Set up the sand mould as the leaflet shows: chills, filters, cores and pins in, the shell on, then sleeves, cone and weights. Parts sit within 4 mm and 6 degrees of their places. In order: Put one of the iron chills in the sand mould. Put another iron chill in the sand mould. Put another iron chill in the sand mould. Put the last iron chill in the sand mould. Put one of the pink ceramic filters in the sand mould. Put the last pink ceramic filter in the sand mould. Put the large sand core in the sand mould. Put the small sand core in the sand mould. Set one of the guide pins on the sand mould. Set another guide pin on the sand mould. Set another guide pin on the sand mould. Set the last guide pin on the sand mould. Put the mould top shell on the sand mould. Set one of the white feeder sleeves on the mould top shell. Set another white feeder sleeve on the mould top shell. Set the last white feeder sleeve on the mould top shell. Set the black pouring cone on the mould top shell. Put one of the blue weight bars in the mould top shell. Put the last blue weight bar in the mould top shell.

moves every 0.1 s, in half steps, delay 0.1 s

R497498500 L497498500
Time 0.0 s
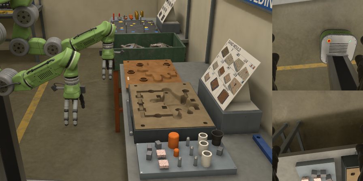C526 R436664528500600500506500600126t518426647i518574647m482574647r482426647e364629535 L462664648500600500494500400126t518574647i518426647m482426647r482574647e389623638

B502500503
B509499510
R500500500 B518498521
B526498532
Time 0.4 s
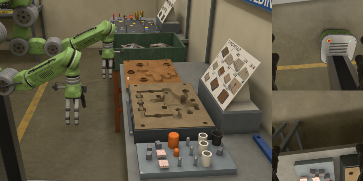C526 R438663530500600500504500600126t518426647i518574647m482574647r482426647e366629535 L462663650500600500496500400126t518574647i518426647m482426647r482574647e390623639

B534498542
B542498550
B548497558
B552497564
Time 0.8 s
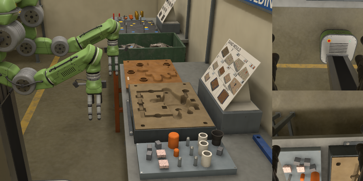C526 R460664542500600500491500600126t518426647i518574647m482574647r482426647e385629537 L469664664500600500509500400126t518574647i518426647m482426647r482574647e397623643

B555497567
B557498569
B558498570
B557498570
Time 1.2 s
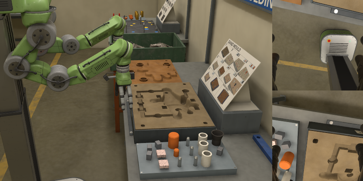C526 R490664565500600500471500596126t518426647i518574647m482574647r482426647e417629546 L475664687500600500529500404126t518574647i518426647m482426647r482574647e408623652

B555498567
B551498562
B545497555
B539497548
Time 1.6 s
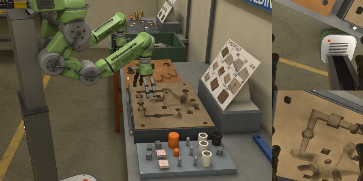C526 R514664594500600500454500589126t518426647i518574647m482574647r482426647e446629561 L476664710500600500546500411126t518574647i518426647m482426647r482574647e416623663

B532498539
B524499529
B515499518
B506499508
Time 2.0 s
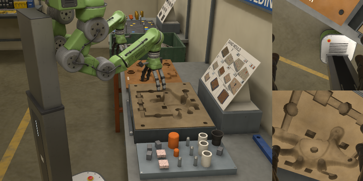C526 R525664611500600500445500583126t518426647i518574647m482574647r482426647e462629573 L474664723500600500555500417126t518574647i518426647m482426647r482574647e420623670

hold
hold
hold
hold
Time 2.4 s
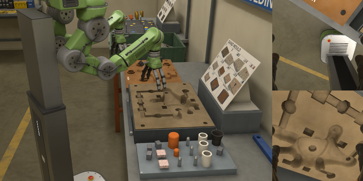C526 R524664612500600500444500583126t518426647i518574647m482574647r482426647e463629574 L473664723500600500556500417126t518574647i518426647m482426647r482574647e421623671

hold
hold
L499500499
hold
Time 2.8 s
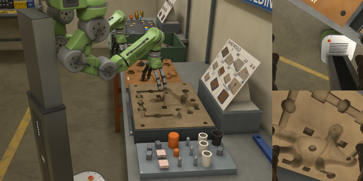C526 R525664613500600500444500583126t518426647i518574647m482574647r482426647e464629574 L474664724500600500556500417126t518574647i518426647m482426647r482574647e421623672

hold
R520504481t500505500i500495500m500495500r500505500 L467500503500504500500t500494500i500506500m500506500r500494500
R548512464501502499500t500511500i500489500m500489500r500511500e513502505 L437504512500510500500t500489500i500511500m500511500r500489500e473520492
R567520446503504494500t500511500i500489500m500489500r500511500e511496500 L417508517500520500500t500489500i500512500m500512500r500488500e464528487
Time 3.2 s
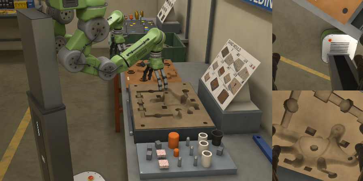C526 R530665609500600500444500583120t518432647i518568647m482568647r482432647e466629575 L468664725500600500553500415120t518568647i518432647m482432647r482568647e418625670

R575524433505506490500t500509499i500489499m500489499r500511499e507494496 L407508518500530500500t500491500i500511500m500511500r500489500e462526486
R571526420505508490500t500506500i500489500m500489500r500511500 L402506518500536500500t500494500i500511500m500511500r500489500
R558528410506508489500t500505500i500489500m500489500r500511500 L402508518499538501500t500495500i500511500m500511500r500489500
R542530401506508489500t500506500i500488500m500488500r500512500 L403508519500538503500t500495500i500511500m500511500r500489500
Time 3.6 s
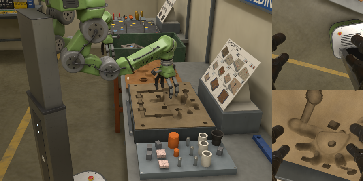C526 R543670596504600503448500585098t518441647i518555647m482555647r482445647e468629573 L451666728501600500535500406098t518558647i518445647m482445647r482555647e411629668

R528534398506508489500t500507500i500489500m500489500r500511500 L405508518501536501500t500493500i500511500m500511500r500489500
R514534394503508489500t500508500i500489500m500489500r500511500 L403508519501536501500t500492500i500511500m500511500r500489500
R502534394503508489500t500508500i500488500m500488500r500512500 L403510519500538503500t500491500i500505500m500505500r500495500e479504492
R491534394503508489500t500509500i500488500m500488500r500512500e482512492 L403510519500538503500t500491500i500504500m500504500r500496500e482498495
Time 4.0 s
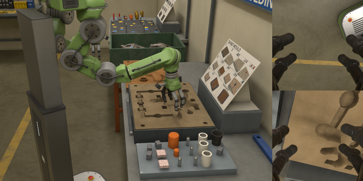C526 R548678572513599508453499588073t518452647i518540647m482540647r482460647e466635569 L428668733501600500505500400074t518548647i518458647m482458647r482542647e405633665

R480534393503506489500t500509500i500488500m500488500r500512500e480504494 L403508516499538501500t500491500e483500497
R465532398503506489500t500509500i500495500m500495500r500505500e477500496 L403508516500538500500t500495499i500515498m500515498r500485498e486506502
R450532405503508489500t500511500i500495500m500495500r500505500e473500500 L403508516501538501500t500500499i500501500m500501500r500499500e486504505
R502500496500500500500t500512500i500497500m500497500 L497500500500500500500t500494499i500506499m500506499r500494499
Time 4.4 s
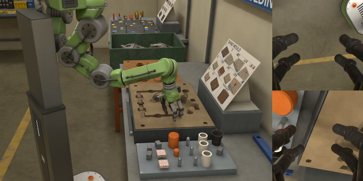C526 R546682560516598509455499589053t518462647i518531647m482531647r482469647e462636568 L418669735501600500490500400058t518540646i518466646m482466646r482534646e403633664

Rt500502500i500494499m500494499r500506499 Lt500479496i500522494m500522494r500478494
Rt500502499i500493498m500493498r500507498 Lt500467491i500540485m500540485r500460485
Rt500501499i500494499m500494499r500506499 Lt500470489i500539482m500539482r500461482
Lt500484494i500522490m500522490r500478490
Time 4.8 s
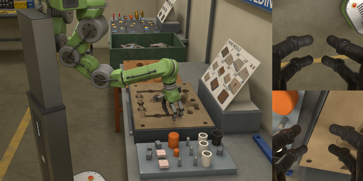C526 R547682560516598510455499589038t518469646i518523645m482523645r482477645e463636568 L418669735501600500490500400000t518510638i518499635m482495637r482505637e403633664

Rt500506499i500493498m500493498r500507498 Lt500520508i500471512m500475510r500525510
Rt500503501i500505501m500505501r500495501 Lt500526508i500464512m500468510r500532510
Lt500527505i500464509m500467507r500533507
Lt500513501
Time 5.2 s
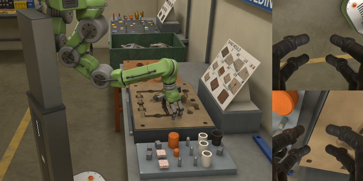C526 R547682560516598510455499589034t518473646i518522646m482522645r482478646e463636568 L418669735501600500490500400041t518531646i518473646m482472646r482528646e403633664

Lt500504500m500493500r500507500
hold
Lt500501500
hold
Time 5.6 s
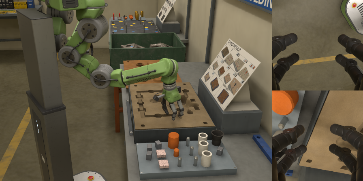C526 R547682560516598510455499589038t518473647i518527647m482527647r482473647e463636568 L418669735501600500490500400061t518538646i518461647m482461646r482539646e403633664

R495502488 L487500501500506500500
R490508466500502497500 L469502505500514500500
R478514441502504496500 L454502507500524500500
R460520428502504493500 L452504507500532500500e493502501
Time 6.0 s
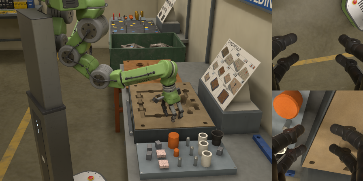C526 R546683556518598510456499590039t518473647i518527647m482527647r482473647e462636567 L414669736501600499484500401063t518539647i518461647m482461647r482539646e402633664

R445528426502506493500 L454502507501534501500e493498501
R437534433502506493500 L457502507501536501500e493498501
R442542447502506493500 L459502506500536500500
R463550469500504494500 L459504506500536500500
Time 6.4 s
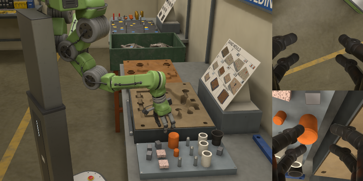C526 R535689541523597511459499591039t518473647i518527647m482527647r482473647e454639569 L404670737501600500459500409063t518539647i518461647m482461647r482539647e401633665

R482554484 L459504506501536501500e494502505
R495546494 L460504507501536501500e493496504
R500532497 L462502506501536501500
R499516499 L459502506501536501500
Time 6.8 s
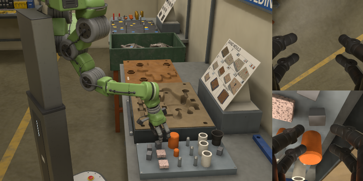C526 R531699538525596511460500592039t518473647i518527647m482527647r482473647e451642572 L396671739501600500437500423063t518539647i518461647m482461647r482539646e399633666

L459502506500536500500e491502511
R499498499 L459504506500536500500e490498510
L457504507501536501500e490498510
L459504506501536501500e491500508
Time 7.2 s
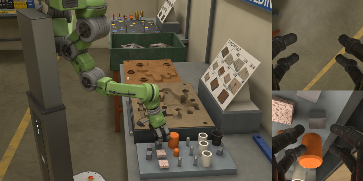C526 R531700538525596510460500592039t518473647i518527647m482527647r482473647e450642572 L387672740501600500419500442063t518539647i518461647m482461647r482539647e398634668

L460504504501536501500e490498510
L459504506501536501500e490500510
L460508504500532500500e490502510
L463510507500524500500e490502510
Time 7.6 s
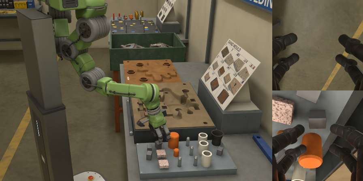C526 R531700538525596510460500592039t518473647i518527647m482527647r482473647e450642572 L379673742500600500406500465063t518539647i518461647m482461647r482539646e395634670

L472512505501514501500e494502505
L486506502
hold
hold
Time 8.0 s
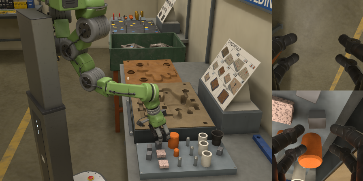C526 R531700538525596510460500592039t518473647i518527647m482527647r482473647e450642572 L374675743500600500404500474063t518539647i518461647m482461647r482539647e394634672

hold
hold
R503502500
R504506502500502500500
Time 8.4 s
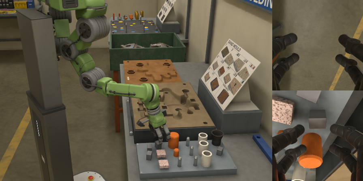C526 R531700538525596510461500592039t518473647i518527647m482527647r482473647e450642572 L374675743500600500404500473063t518539647i518461647m482461647r482539646e394634672

R504516502
R500522500
R500522500
R499518499
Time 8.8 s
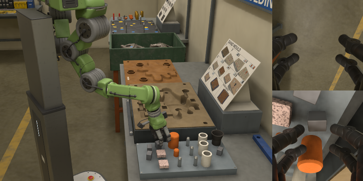C526 R532704538525596510461500592039t518473647i518527647m482527647r482473647e451643572 L374675743500600500404500473063t518539647i518461647m482461647r482539647e394634672

R499512499
hold
hold
Rt500503500i500497500m500497500r500503500
Rt500509500i500492500m500492500r500508500
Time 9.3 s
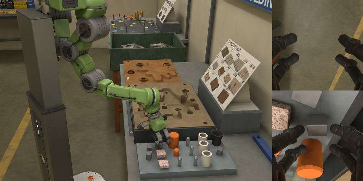C526 R532706538525596510461500592038t518473647i518527647m482527647r482473647e451644572 L374675743500600500404500473063t518539647i518461647m482461647r482539647e394634672

Rt500504499i500495499m500495499r500505499
Rt500516494i500478492m500478492r500522492
Rt500527486i500462480m500463480r500537480
Rt500536480i500453469m500456471r500544471
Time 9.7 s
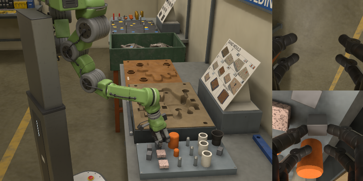C526 R532706538525596510461500592025t518480646i518520645m482512642r482488642e451644572 L374675743500600500404500473063t518539647i518461647m482461647r482539647e394634672

Rm500471480r500530480
Rt500535480i500452469m500470480r500530480
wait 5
R499498499
hold
hold
hold
R500466497
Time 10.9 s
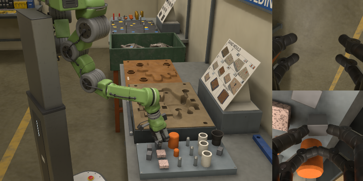C526 R532706538525596510461500592023t518481645i518520645m482505640r482495640e450644572 L374675743500600500404500473063t518539647i518461647m482461647r482539646e394634672

R501434499501500501500
R508412503
R519410512
R550436530500502500500e532482481
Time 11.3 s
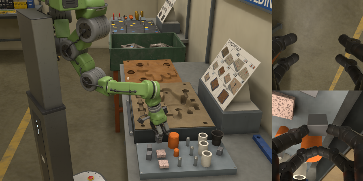C526 R533692539525596510462500592023t518481645i518520645m482505640r482495640e452640571 L374675743500600500404500473063t518539647i518461647m482461647r482539646e394634672

R580470548500504500500e549492476
R597492560500506500500
R597498566500508500500
R591498571501508499500
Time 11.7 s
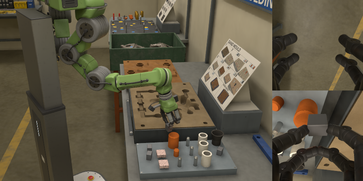C526 R549686549525597509465500594023t518481645i518520645m482505640r482495640e464640566 L374675743500600500404500473063t518539647i518461647m482461647r482539647e394634672

R582498579501508499500
R563498591501510499500
R543498602501510499500
R520498610501508499500
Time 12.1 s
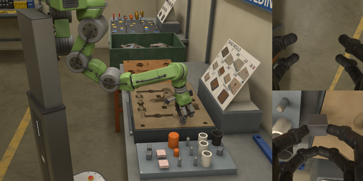C526 R565686567525597507471500596023t518481645i518520645m482505640r482495640e475640568 L374675743500600500404500473063t518539647i518461647m482461647r482539647e394634672

R504498613501508499500
R489498614501508499500
R479498612501510499500e493500525
R469500611501508499500e491500525
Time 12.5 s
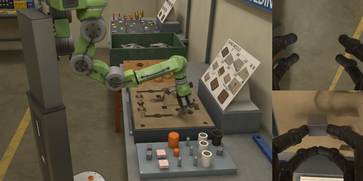C526 R566686591526596506477500597023t518481645i518520645m482505640r482495640e475641573 L374675743500600500404500473063t518539647i518461647m482461647r482539647e394634671

R464500608501508499500e492502524
R458500607503508500500e492502524
R452498604503508500500
R447498601501508501500
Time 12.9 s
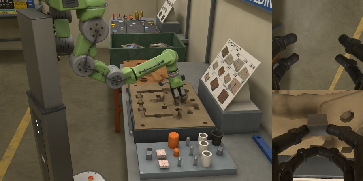C526 R560687611527596504483500598023t518481645i518520645m482505640r482495640e474641577 L374675743500600500404500473063t518539647i518461647m482461647r482539646e394634671

R444500598501508501500
R444500596501508501500
R443500591503508500500t500534481i500452467m500470478r500530478
R448504582
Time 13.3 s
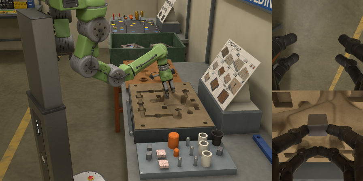C526 R548687632527596503489500599023t518481645i518520645m482505640r482495640e473641583 L374675743500600500404500473063t518539647i518461647m482461647r482539647e394634671

R458508566501502501500
R475516540
R487522518
R494516503
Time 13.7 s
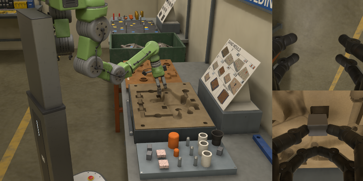C526 R540689647527596502492500600023t518481645i518520645m482505640r482495640e473642589 L374675743500600500404500473063t518539647i518461647m482461647r482539646e394634671

hold
L499498496
R500498497
R500500497501500499500
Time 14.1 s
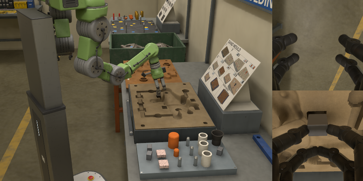C526 R539691648526596502492500600023t518481645i518520645m482505640r482495640e472643589 L374675743500600500404500473063t518539647i518461647m482461647r482539647e394634671

R500502497502500496500
R500504497502500493500
R499508496
R499510496
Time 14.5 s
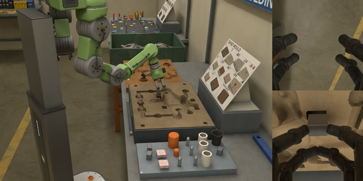C526 R539692648529596503492499600023t518481645i518520645m482505640r482495640e471643588 L374675743500600500404500473063t518539647i518461647m482461647r482539646e394634671

R500510497
R500510497
R500510497
R500510497
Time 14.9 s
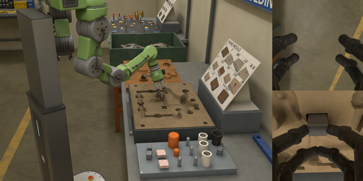C526 R539695648530595503492499600023t518481645i518520645m482505640r482495640e471644587 L374675743500600500404500473063t518539647i518461647m482461647r482539647e394634671

R500508497
R499506499
R499502499
hold
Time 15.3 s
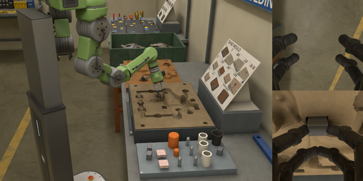C526 R539697648530595503492499600023t518481645i518520645m482505640r482495640e471645587 L374675743500600500404500473063t518539647i518461647m482461647r482539647e394634671

hold
R500502497t500518493i500472488m500483491r500517491
R500504497t500499500i500499500m500499500r500501500
Ri500501500m500501500r500499500
Rt500499500i500501500
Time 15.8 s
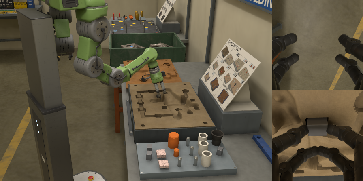C526 R539697648530595503492499600025t518480646i518521646m482505641r482494641e471645587 L374675743500600500404500473063t518539647i518461647m482461647r482539647e394634671

Rt500499499i500501499m500501499r500499499
Rt500498500i500502500m500502500r500498500
Rt500494500i500505500m500512503r500488503
Rt500495501i500506501m500515505r500485505
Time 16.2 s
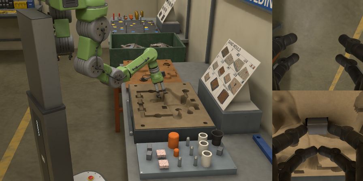C526 R540697648530595503492499600031t518477646i518524646m482508641r482492641e471645587 L374675743500600500404500473063t518539647i518461647m482461647r482539646e394634671

R499500496t500497500i500503500m500514504r500486504
Rt500500501m500510503r500491503
Ri500499500r500494501
hold
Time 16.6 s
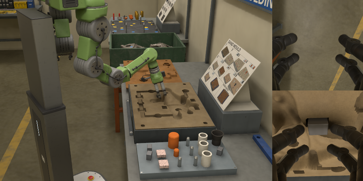C526 R539697647530595503492499600038t518473647i518527646m482525646r482475646e471645587 L374675743500600500404500473063t518539647i518461647m482461647r482539647e394634671

Rm500502500
hold
R502484493
R506456489500498500500
R520444468500494500500
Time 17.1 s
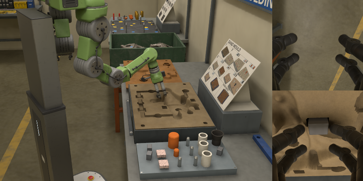C526 R540695647529596503491499600038t518473647i518527646m482527646r482473646e471644587 L374675743500600500404500473063t518539647i518461647m482461647r482539646e394634671

R541460435500488503500
R553482410498482504500
R559492402497474506500
R559500399498468507500
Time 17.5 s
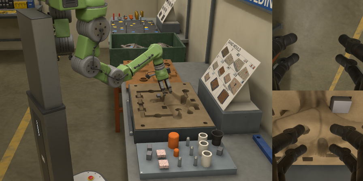C526 R547688636528596506483499599038t518474647i518527646m482527646r482473646e472643583 L374675743500600500404500473063t518539647i518461647m482461647r482539647e394634671

R556502399498466507500
R550502399497466506500
R546502397494466505500
R541504394494466505500
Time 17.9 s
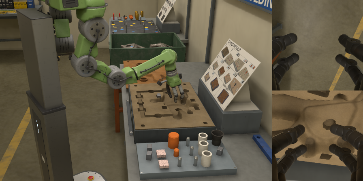C526 R559689612520597511457499590038t518473647i518527646m482527646r482473646e477641577 L374675743500600500404500473063t518539647i518461647m482461647r482539646e394634671

R536502392494466505500
R529502391494466505500
R524504388494466505500
R515504387493466504500
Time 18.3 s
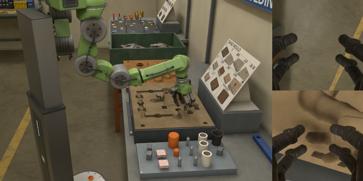C526 R566690590512599512436499577038t518473647i518527646m482527646r482473646e484638572 L374675743500600500404500473063t518539647i518461647m482461647r482539647e394634671

R508504389493466504500
R494504391493464504500
R476504392493464504500
R453504402493466504500
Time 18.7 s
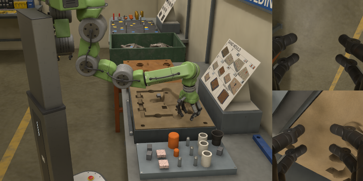C526 R568691569507599510421499561038t518473647i518527646m482527646r482473646e486636567 L374675743500600500404500473063t518539647i518461647m482461647r482539647e394634671

R432502415491466503500
R415502429491466503500
R405502439491466503500
R401504447491466503500
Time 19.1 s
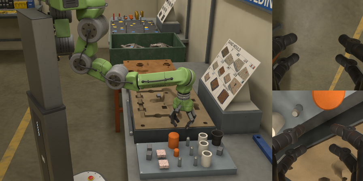C526 R555691551503600507408500540038t518473647i518527646m482527646r482473646e478635564 L374675743500600500404500473063t518539647i518461647m482461647r482539647e394634671

R398506452491466503500
R398508455493468504500e424508519
R400512457493472504500e428510523
R409518461494478503500e438506525
